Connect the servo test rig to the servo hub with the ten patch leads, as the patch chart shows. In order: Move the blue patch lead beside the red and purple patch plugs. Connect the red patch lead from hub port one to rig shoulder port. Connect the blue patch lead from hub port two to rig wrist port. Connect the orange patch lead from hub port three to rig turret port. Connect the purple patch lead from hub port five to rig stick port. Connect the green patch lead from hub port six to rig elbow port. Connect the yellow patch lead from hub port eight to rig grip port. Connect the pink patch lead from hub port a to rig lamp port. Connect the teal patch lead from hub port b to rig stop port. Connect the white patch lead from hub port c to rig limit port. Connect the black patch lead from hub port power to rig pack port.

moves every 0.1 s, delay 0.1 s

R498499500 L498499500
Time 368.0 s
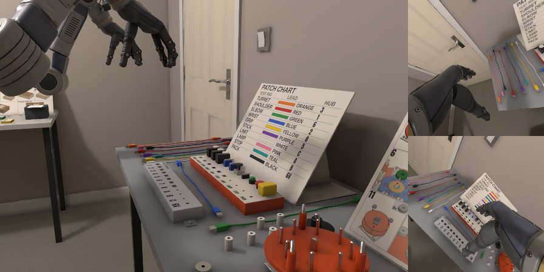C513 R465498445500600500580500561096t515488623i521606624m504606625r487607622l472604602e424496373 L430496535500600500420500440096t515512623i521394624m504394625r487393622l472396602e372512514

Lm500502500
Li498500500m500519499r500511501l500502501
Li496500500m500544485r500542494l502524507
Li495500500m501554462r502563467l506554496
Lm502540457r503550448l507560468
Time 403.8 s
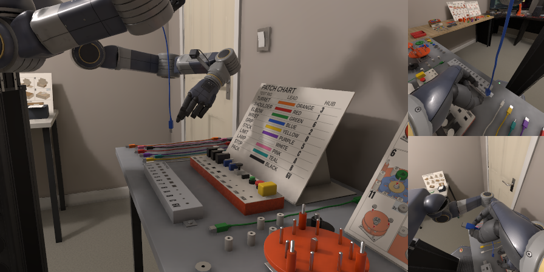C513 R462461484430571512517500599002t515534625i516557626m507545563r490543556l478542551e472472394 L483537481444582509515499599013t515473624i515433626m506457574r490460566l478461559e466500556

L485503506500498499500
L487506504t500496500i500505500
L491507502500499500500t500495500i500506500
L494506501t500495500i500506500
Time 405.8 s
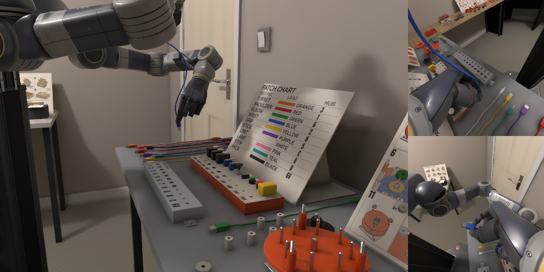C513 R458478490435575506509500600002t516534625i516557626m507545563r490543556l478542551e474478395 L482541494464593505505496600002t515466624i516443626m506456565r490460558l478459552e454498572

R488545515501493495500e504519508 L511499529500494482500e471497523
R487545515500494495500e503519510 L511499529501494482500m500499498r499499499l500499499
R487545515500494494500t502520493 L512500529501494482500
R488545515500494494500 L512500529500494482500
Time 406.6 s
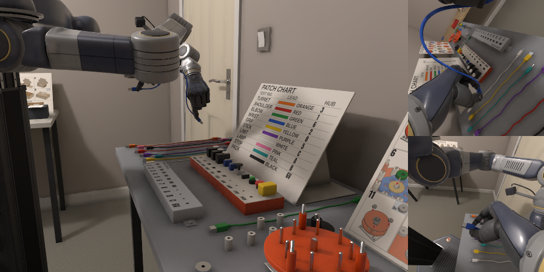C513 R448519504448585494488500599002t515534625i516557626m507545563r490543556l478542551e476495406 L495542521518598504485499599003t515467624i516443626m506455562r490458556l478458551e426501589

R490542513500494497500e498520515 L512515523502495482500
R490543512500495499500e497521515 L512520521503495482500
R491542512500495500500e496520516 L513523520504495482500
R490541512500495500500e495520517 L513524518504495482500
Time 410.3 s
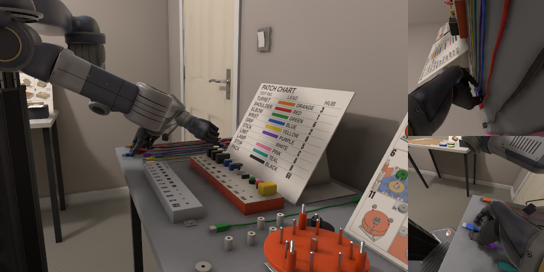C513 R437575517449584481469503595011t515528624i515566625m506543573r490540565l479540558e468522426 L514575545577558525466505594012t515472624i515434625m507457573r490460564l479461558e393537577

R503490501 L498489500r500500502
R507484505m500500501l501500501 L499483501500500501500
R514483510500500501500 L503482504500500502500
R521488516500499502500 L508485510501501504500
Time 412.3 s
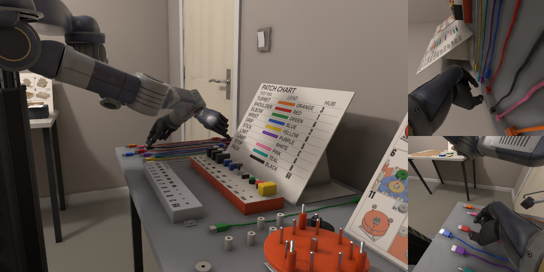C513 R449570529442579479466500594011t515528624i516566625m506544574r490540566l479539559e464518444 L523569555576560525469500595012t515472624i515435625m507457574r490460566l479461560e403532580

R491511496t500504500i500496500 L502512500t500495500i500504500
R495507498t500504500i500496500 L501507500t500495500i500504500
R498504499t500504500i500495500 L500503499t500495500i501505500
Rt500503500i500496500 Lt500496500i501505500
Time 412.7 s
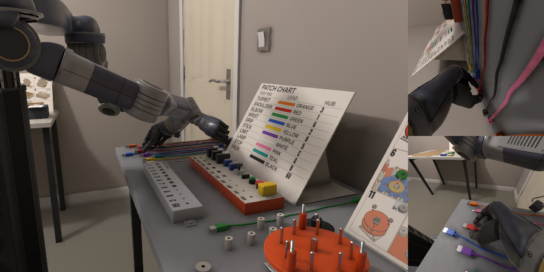C513 R445575527441578479466500594006t515532624i516562625m506544574r490540566l479539559e464521443 L524575555578557524470500595005t515468624i515438625m507457574r490460566l479461560e402538576

Rt499504500i500495500 L499499499t500501500i500503500
Rt499501500i500498500 Lt500495498i500505498r500500499l500500499
Rt500506498i501494498m500500499r500500499l500500499 Lt501489496i501509496m500500497r500500497l500500497
Rt500511496i502489496m500500497r500500497l500500497 Lt501484495i502512495l501500497
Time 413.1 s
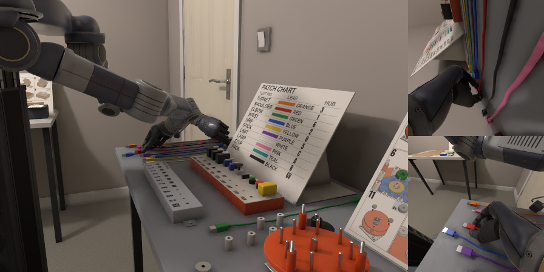C513 R445575528441578479467500594003t516533625i516560626m506544574r490540566l479539559e463521443 L524575555578557524470500595003t515467625i516441626m507456574r490460566l479461560e402538576

R499500498t500514495i502487495 Lm500500497r500500497
Rm500500497r500500497l500500497 Lt502486496i502512496m500500497r500500497l501499498
Rt500510497i501491497m500500497r500500497 Lt502487496m500500497l501500498
Rt500506499i501494499m500500497l501501498 Lm500500497r500500497l500500498
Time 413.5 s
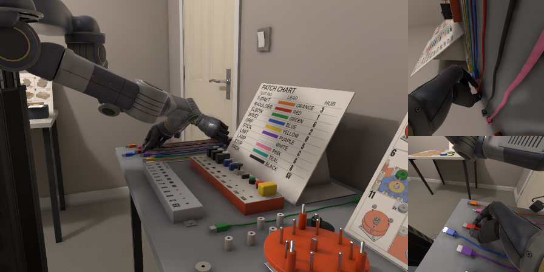C513 R445575527441578479467500594002t516534624i516558625m506544571r490540563l479540556e463521443 L524576555578557524470500595001t515465624i516441625m507456570r490460562l479460556e402538576

R499498499i501494498m500500497r500500497l500501498 L499497499m500500497l500500498
R499495499t500507498m500500497r500501498l500501498 L498494499m500500497r500499497l500500498
R499489499501501499500t500507498m500500497r500501498 L497489499500500501500e501489508
R500482499502500497500 L496483497499500503500m500500497r500499498l500499498
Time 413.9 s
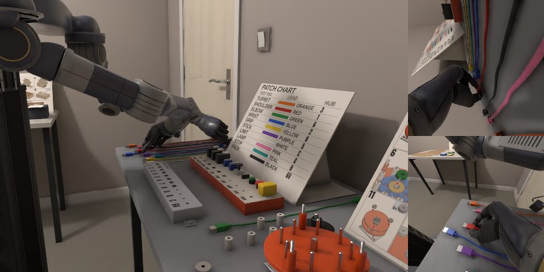C513 R445574527441578479467500594003t516534624i516558625m506544567r490540559l479541553e464521442 L524574555578557524470500595001t515465624i516441625m507456566r490460559l479460554e402537577

R500476494502500494500t500506498r499501499 L494475491498500506500
R500472489503500492500 L491471485497500509500
R500470481504500489500t501507498i501493498e516485469 L489469475496499512500m500499499r499499499l500499499
R500470473505499487500t501509498i501492498m500500499r500501499l500500499e517481463 L487469467496499514500
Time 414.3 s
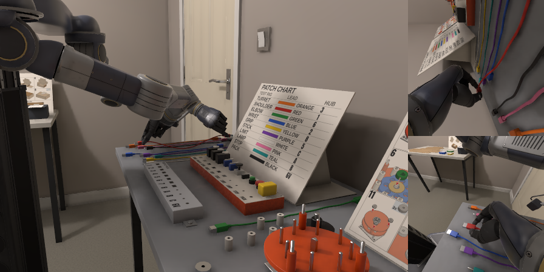C513 R446565525448583482467500594003t515534624i516559625m506544565r490542558l479541553e468517435 L522565552573565523470501595001t515465624i516441625m507456563r490459557l478459552e404527583

R500472467505499486500t501510497i501490497m500500498l500501499e514481459 L486470461495498514500
R500473464505499486500t501511496i502489496r500501498l500501499e510482458 L486472459495498515500r500498499
R499474463505499486500t501512496i502487495m500501498e507481459 L486473458495498515500
R499475464505499486500t501514496i502486495l500500499e504480460 L486474458494498515500
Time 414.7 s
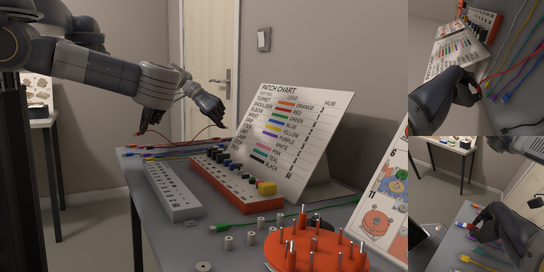C513 R447553512467594488466500594002t516534624i516558625m506544564r490543557l478542552e474509417 L516553536556580519468500595002t515465624i516441625m507455563r490458556l478458551e414513589

R499478467505499486500i502487495 L488477460494498516500
R500482471505499486500 L491481463494499516500e535479493
R500488477505499486500 L494487467494500516500
R500494481505499486500 L497492472494500516500
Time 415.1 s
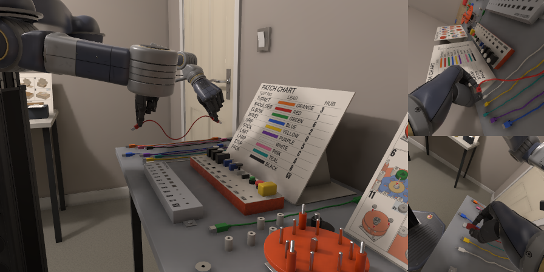C513 R448543498488599496465500594002t516534624i516558625m506545563r490543556l478542551e475501400 L510543518535593513465500594002t515465624i516441625m507455563r490457556l478458551e428502588

R501499484505500485500 L500496474494500517500
R501500486505500485500t501512496i502488496 L501499475494500517500
R500501487505500485500t501508498i501492498e495493482 L501499476493500516500
R500502487506500485500t501506498i501494498m500499501e494492480 L501499476493499517500
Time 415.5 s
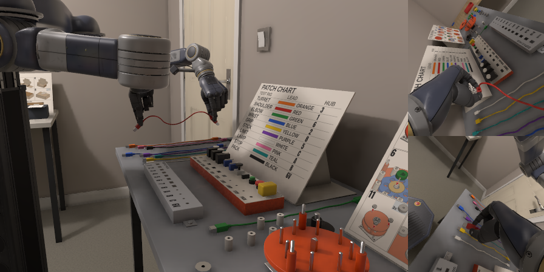C513 R450542491511599504465500594002t516534624i516558625m506545563r490543556l478542551e473497390 L509542506510599504466500594002t515465624i516441625m507455563r490457556l478458551e441500582

R500501487506500485500r500500501l501500501e493496481 L501499476494500517500
R501501487505500485500m500499502e493501483 L500500475494500516500
R501502487505500485500t501507498l501499501e492505484 L500501476494500516500
R500503488506500485500t501506498r500500501e491508482 L499503477494500516500
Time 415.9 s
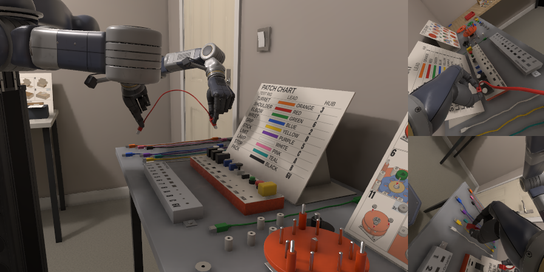C513 R452543486534593512465500594002t516534624i516559625m506544564r490543557l478542552e470495383 L508542495484599494465500594002t515465624i516441625m507455563r490457556l478458551e452501574

R501503490505500486500 L498508477494500516500
R503504492504500487500 L496514478494500515500
R505507494504500489500 L493520481495500514500e510515482
R506508496504500490500 L492523483496499513500e507515484
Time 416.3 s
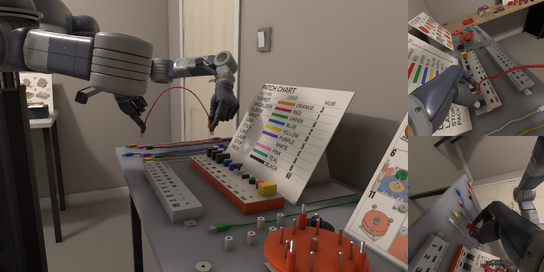C513 R454544482553583519465500594002t516534624i516559625m506544565r490543558l479541552e466500376 L507545485461591485465500594002t515465624i516441625m507455563r490457556l478458551e459506564

R507508497503500490500 L493523487496499509500e504517487
R506508497503500491500 L494522491497500506500e502515490
R505507498503500492500 L496519495
R505506498503500493500 L497515498
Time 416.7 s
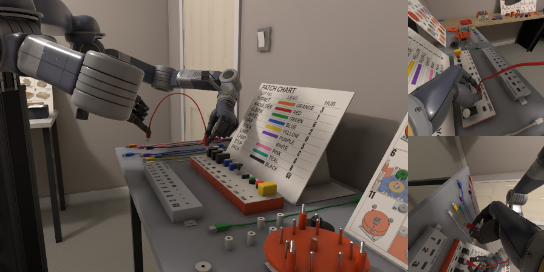C513 R457547480564573524465500594002t516534624i516559625m506544565r490543558l479541552e461508372 L504555479447583480465500594002t515465624i516441625m507455563r490457556l478458551e461513559

R503505499502500495500 L498510500500500500500
R501503499501500497500 L499505500
L499502500
hold
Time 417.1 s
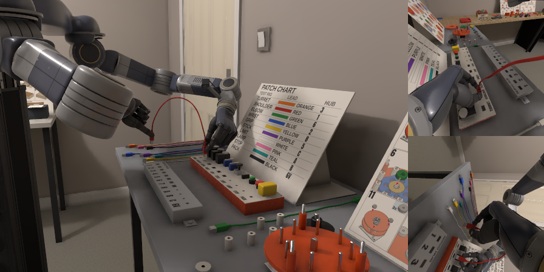C513 R459549480569567526465500594002t516534624i516559625m506544565r490543558l479541552e458513369 L503560478446582480465500594002t515465624i516441625m507455563r490457556l478458551e461515558

hold
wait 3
R499500501
hold
hold
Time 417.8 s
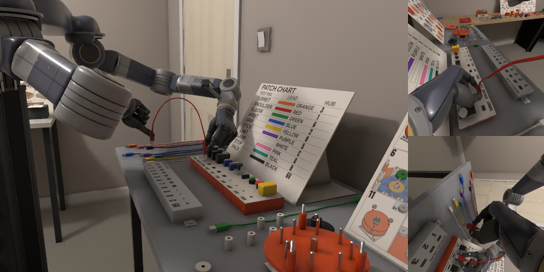C513 R459549480570567526465500594002t516534624i516559625m506544565r490543558l479541552e458514369 L503560478446582480465500594002t515465624i516441625m507455563r490457556l478458551e461515558

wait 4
L498502500500498500500
L498504500500497500500t503487496
L498505500500498500500
L499504499
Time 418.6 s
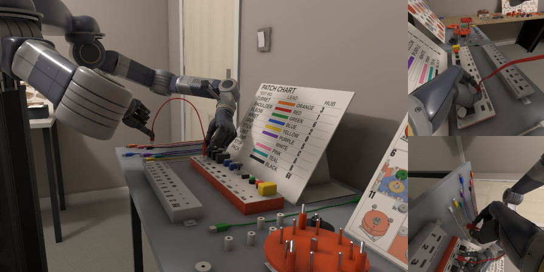C513 R459549480570567526465500594002t516534624i516559625m506544565r490543558l479541552e458514369 L503561478447582479463500593002t515465624i516441625m507455563r490457556l478458551e460516559

L499505499
L499505500
hold
hold
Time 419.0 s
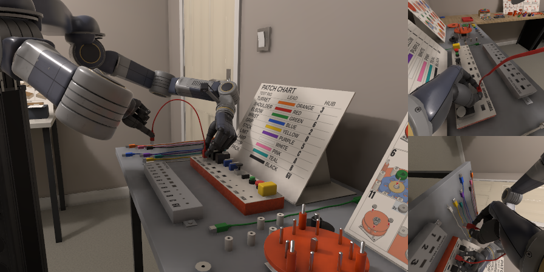C513 R459549480570567526465500594002t516534624i516559625m506544565r490543558l479541552e458514369 L503564478447582478462500593002t517464624i516441625m507455563r490457556l478458551e460517558

hold
hold
L498503501t502479492i504521492m500500501r500500501
L498504501t503470485i506529485
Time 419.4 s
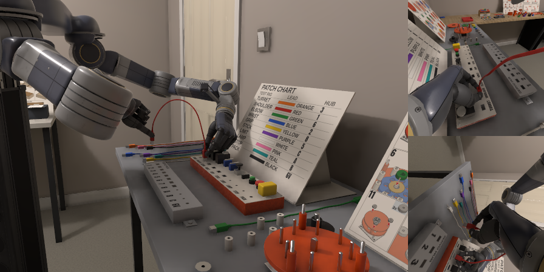C513 R459549480570567526465500594002t516534624i516559625m506544565r490543558l479541552e458514369 L503564478447582478462500593002t517464624i516441625m507455563r490457556l478458551e460517558

L498504501501500497500t502470485i504530484
L497505501502500494500t502469485i503531484m500500499
L496507500504500490500r500500499e495496509
L496507500506500488500
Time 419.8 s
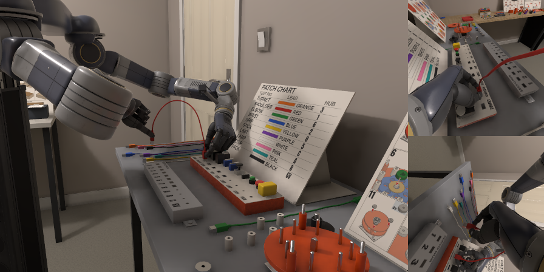C513 R459549480570567526465500594002t516534624i516559625m506544565r490543558l479541552e458514369 L503565478451584479462501593000t516463624i517441625m507455563r490457557l478458551e458518559

L497510501504500491500
L498514502
hold
L498510502
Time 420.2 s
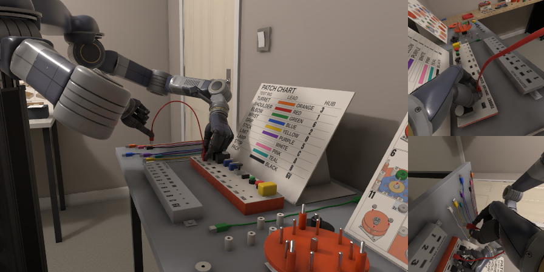C513 R459549480570567526465500594002t516534624i516559625m506544565r490543558l479541552e457514369 L502566478461591483462502593000t516463624i517441625m507455562r490457556l478458551e457517562

hold
hold
R501500499t500508498i501492498 L499509501t501484494i502517494
R501500497t500509498m500501499r500500499l500501499 L499507500t500499500i500501500
R502501495500500499500 L499504499t500501500i500499500
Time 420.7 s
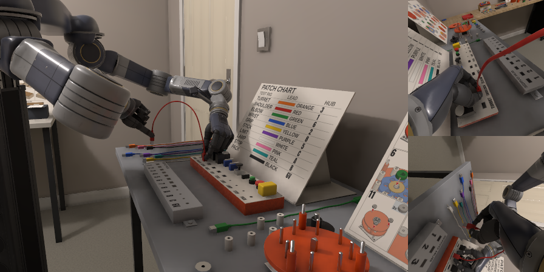C513 R459549480570567526465500594002t516534624i516559625m506544565r490543558l479541552e457513369 L503566478462591483462502593001t517464624i517441625m507455562r490457556l478458551e457517562

R503502493i501491497m500501498r500501498 L499501498t500502500i500497500
R503503492501499499500 L499499498t500503500i500496500
R503503491501500499500 L499498498t499504500i499495500m500501503r500501502l500501501
R503503490 L500495499t499505500i499497500m500501507r500501504l501503503
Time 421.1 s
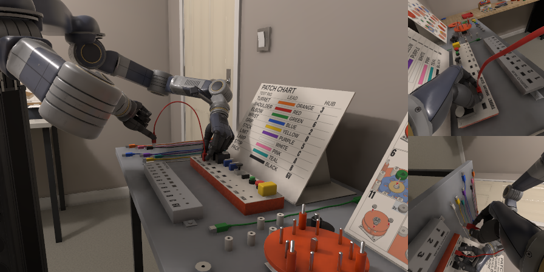C513 R461551477570566527465500594003t516534624i516559626m506545563r490543556l478542551e454512365 L503566478461591484462501593007t517468624i517437625m507455563r490457556l478458551e457517562

R502503491500500498500 L503491501t499504500m499501508r500503505l501502505
R503503491 L507484503500500502500t499501500i499500500m499500506r500501506l500501503
R503503491 L510477505499501504500m500500505l500500502
R504503491501500499500 L511473507497502508500m500500502r500499503l500500502e511486492
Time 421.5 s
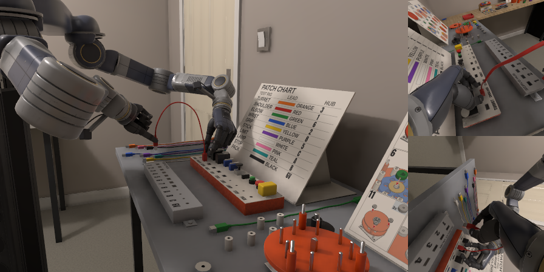C513 R463552472572564527465500594003t516534624i516559626m506545563r490543556l478542551e449511360 L505561478459590483463500593012t515472624i515435625m506456571r490460562l478461555e459515561

R503504492 L509472511496502510500m500500502r500500502
R502507494500500499500 L502476520497501509500r500500502l501500502
R501511496 L495482528498501506500
R500513498 L489488535m500500501r500501501l500500502e488496518
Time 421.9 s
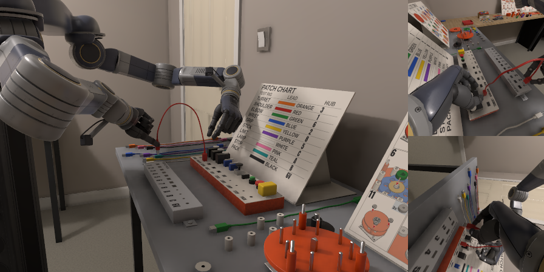C513 R465555469573563527465500594003t516534624i516559626m506545563r490543556l478542551e445510355 L507550485448583480465500594011t515472624i515435625m506457573r490459565l479461558e462510560

R499514500 L486493537e483497522
R499512500 L488496530l500500501e486499517
R499508500 L492498518500500501500e492500509
L496499508
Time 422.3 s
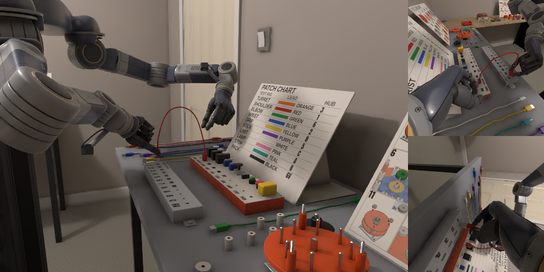C513 R465560469573563527465500594003t516534624i516559626m506545563r490543556l478542551e441514355 L503547499447582480465500594011t515472624i515435625m506457574r490460566l478461559e455509568

hold
hold
hold
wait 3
R498500499
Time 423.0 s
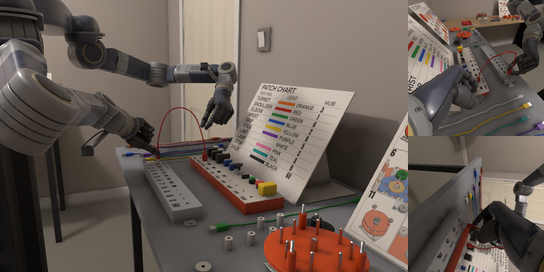C513 R465561469573563527465500594003t516534624i516559626m506545563r490543556l478542551e441515355 L502547500446582480465500594011t515472624i515435625m506457574r490460566l479461559e454509569

R498501499
R498502499
R499503499
R499505499
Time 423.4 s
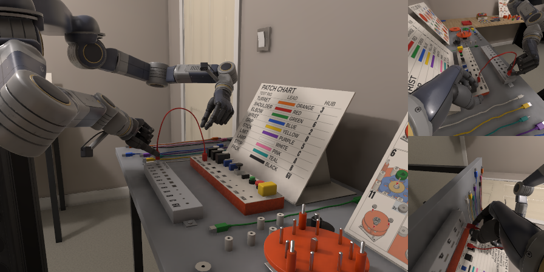C513 R464561469573563527465500594003t516534624i516559626m506545563r490543556l478542551e440515355 L502547500446582480465500594011t515472624i515435625m506457574r490460566l479461559e454509569

R499506499
hold
Rt502509497i501490497
Rt503512496i502488496
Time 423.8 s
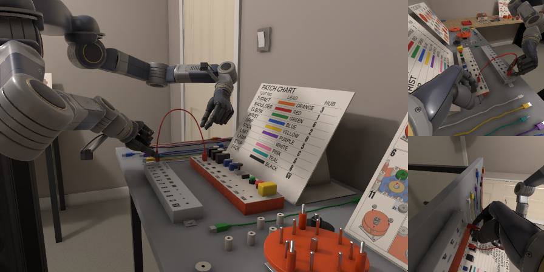C513 R464563469573563527465500594003t515534624i516559626m506545563r490543556l478542551e439517354 L502547500446582480465500594011t515472624i515435625m506457574r490460566l479461559e454509569

Rt503513496i502486495
Rt503515495i503484494
Rt503517494i503482493
Rt504522491i504478490
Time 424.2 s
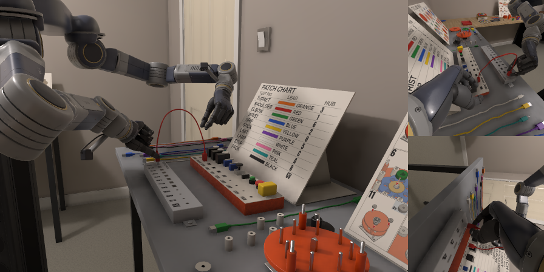C513 R464563469573563527465500594002t515535624i516558625m506545563r490543556l478542551e439517354 L502547500446582480465500594011t515472624i515435625m506457574r490460566l479461559e454509569

R500502499t504527489i505473487
R501504498t504527488i505472486
R502506496
R502508496t505527488
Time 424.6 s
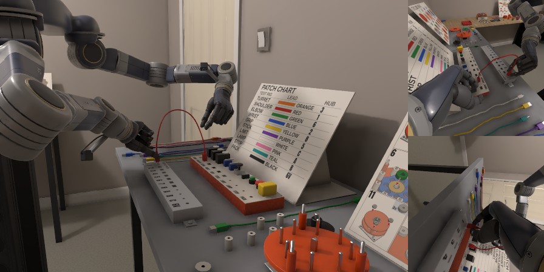C513 R464563468573563528465500594001t515536624i516558625m506545563r490543556l478542551e439517354 L502547500446582480465500594011t515472624i515435625m506457574r490460566l479461559e454509569

hold
hold
hold
hold
